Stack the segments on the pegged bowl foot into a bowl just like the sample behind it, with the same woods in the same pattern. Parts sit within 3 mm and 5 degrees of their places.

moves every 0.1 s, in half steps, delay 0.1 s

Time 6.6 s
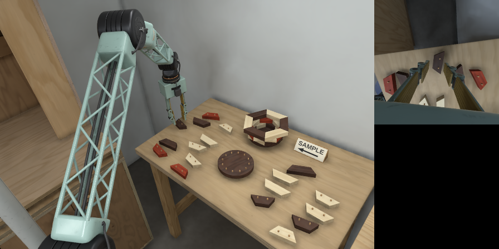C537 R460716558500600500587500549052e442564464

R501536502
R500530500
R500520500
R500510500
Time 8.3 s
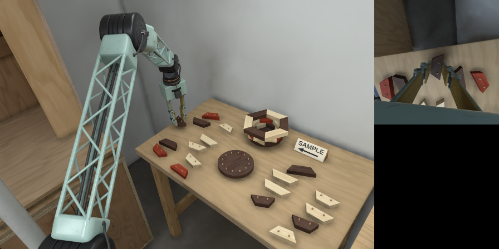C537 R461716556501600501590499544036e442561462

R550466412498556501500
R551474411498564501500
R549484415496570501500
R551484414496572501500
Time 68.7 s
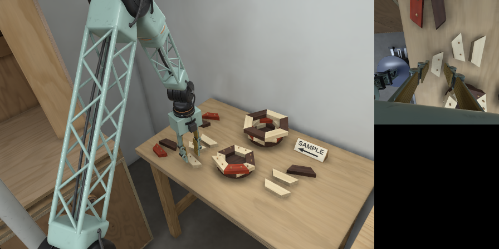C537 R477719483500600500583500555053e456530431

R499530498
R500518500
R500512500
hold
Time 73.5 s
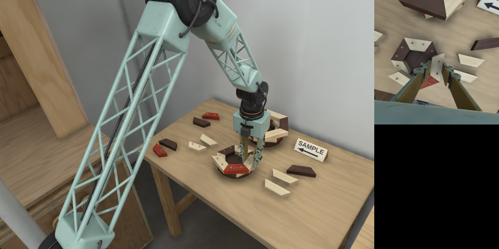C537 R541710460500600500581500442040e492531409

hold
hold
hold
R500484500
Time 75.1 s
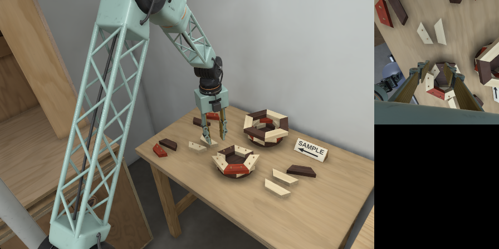C537 R502698491501600499591499542053e464525421

R417554563503432503500
R423560561503438503500
R433558550503448503500
R448548538503462503500
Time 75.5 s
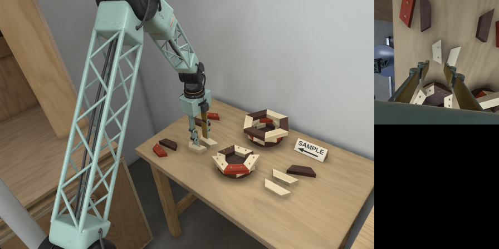C537 R486709503501600499563500577053e458533434

R468536527503482503500
R481522515504494502500
R494510505504500502500
hold
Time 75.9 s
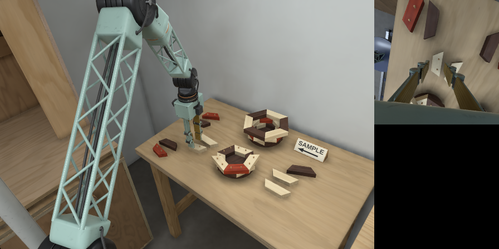C537 R481714507501600499556500583053e456537439

hold
hold
R502520499
R502540499
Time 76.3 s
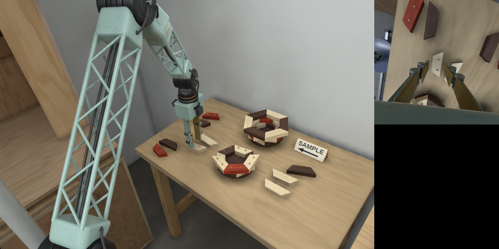C537 R481715507500600500556500583053e456537439

R503546500
R501532502
R500518500
R499512498
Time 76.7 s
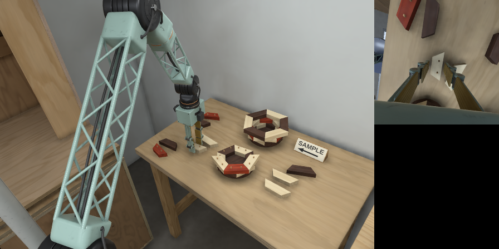C537 R482723507500600500556500583053e458542443

hold
R500500500
hold
R500500500500500500475
hold
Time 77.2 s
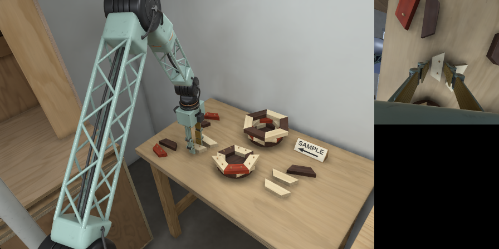C537 R482724507500600500556500583053e458542443

hold
hold
hold
hold
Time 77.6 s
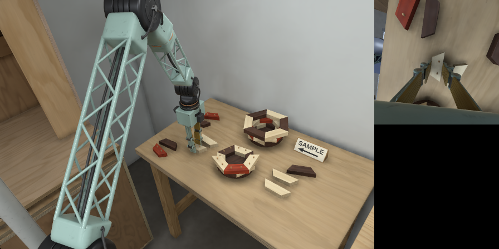C537 R482723506500600500556500583036e458542443

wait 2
R500474500
R504446499
R525422490500494500500
R550420482498486501500
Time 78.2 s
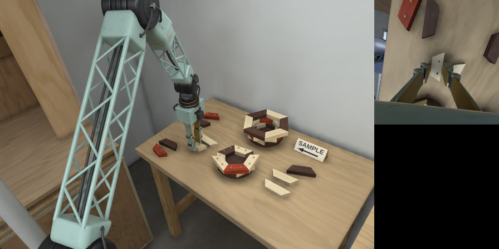C537 R482716506500600501556499583036e457536437

R569424474498480501500
R578430472498476501500
R587450467497470500500
R596470462497468500500
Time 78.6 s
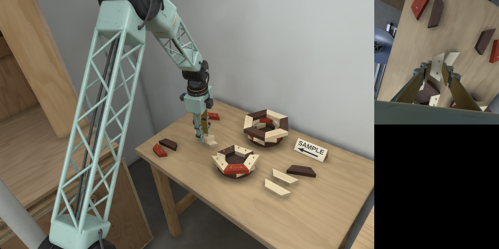C537 R497700501499600501542499591036e464529426

R602488463499466498500
R602494463499466498500
R588502466499470496500
R575510472499476496500
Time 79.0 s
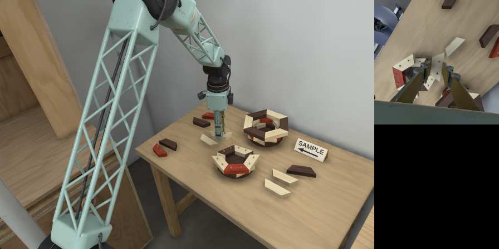C537 R517698493498600500519500598036e475530421

R553514479499484496500
R534516488
R515510496
R504502499500500497500
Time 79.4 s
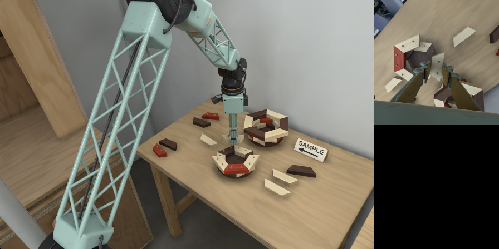C537 R527700489499600500509500600036e480532421

hold
hold
R500516500
R500532497
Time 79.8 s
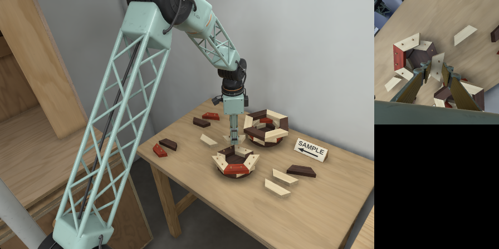C537 R528701489500600500509500600036e480533421

R502536499
R500526500
R500518500
R500516500
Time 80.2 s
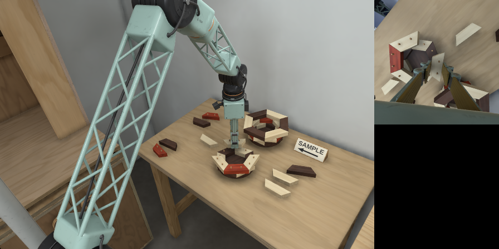C537 R528707489500600500509500600036e482536424

R500516500
R500516500
hold
R500504500
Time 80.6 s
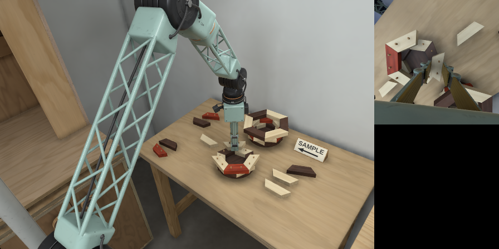C537 R528710489500600500509500600036e483537425

hold
hold
R500504500500498500516
hold
hold
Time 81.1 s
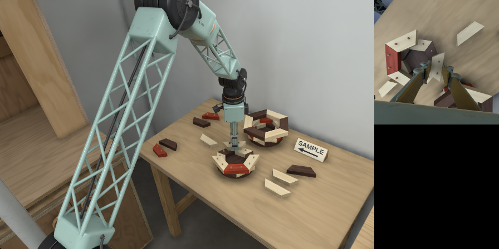C537 R528710489500600500508500600037e483537425

hold
hold
hold
R500484500
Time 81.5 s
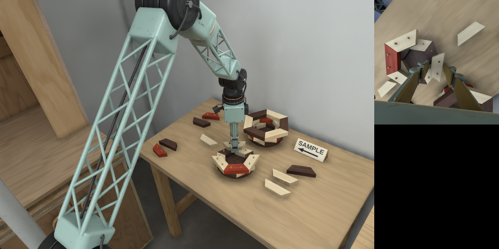C537 R528711489500600500508500600053e483537425

R500454500
R493434524500502500500
R484440565500506500500
R472464601497510500500
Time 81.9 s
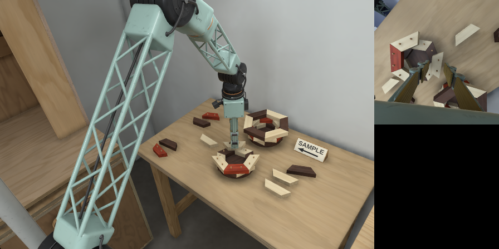C537 R527701492500600501509499600053e479533423

R467480618497510500500
R467492620500512500500
R469506619503512500500
R467518620503512500500
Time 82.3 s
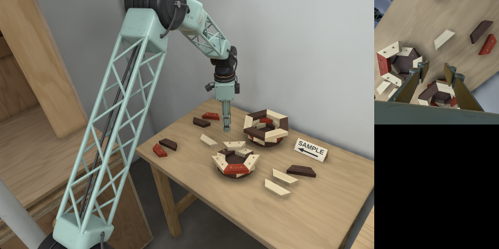C537 R521697516500600499518501598053e474543436

R466526619503512500500
R467532620503512500500
R467534618504512499500
R469538616504512499500
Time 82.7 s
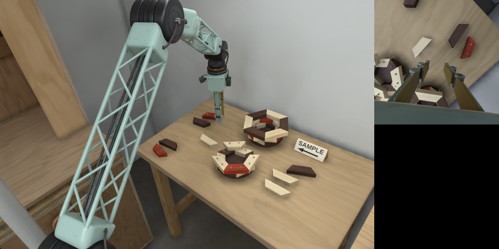C537 R514701540499600498526502596053e471559451

R468542615504512499500
R471544607506510501500
R474542594507508499500
R482536572506506498500
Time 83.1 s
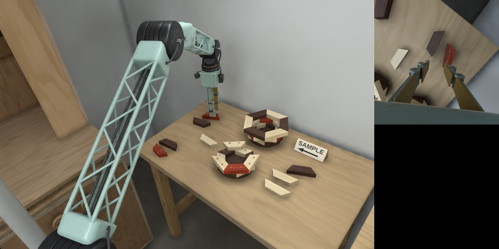C537 R508709562499600497534503594053e469579465

R487532550
R492522528506502501500
R498510510
R500502503
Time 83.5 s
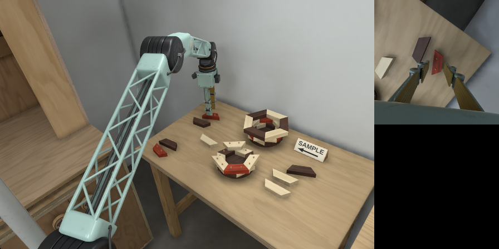C537 R506714571500600498536502593053e468587469

hold
R500502500502500499500
hold
hold
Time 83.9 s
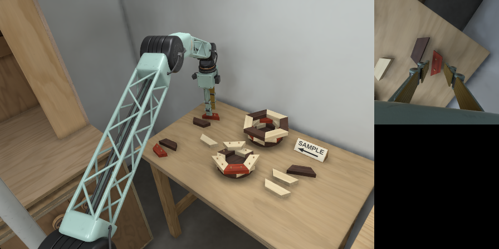C537 R506715572500600500536500593053e468586469

R500520500
R500538500
R501546502
R501532502
